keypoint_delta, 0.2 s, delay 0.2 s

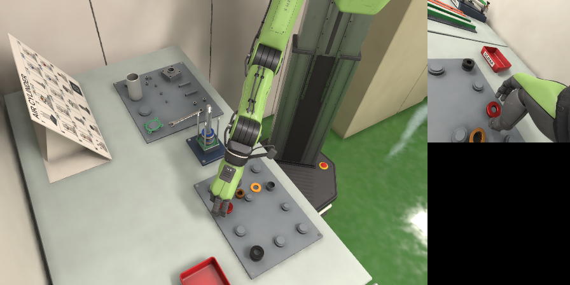R 63 845 480, 0 100 0, -49 0 -87, 48, tips 15 16 125, 24 78 125, 6 79 125, -10 40 66. Base. Camera 881, 2 77 64, 100 -3 0

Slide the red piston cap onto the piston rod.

R500517500497501496502501504t500500500i500499500m501500500r500500500 B500500500
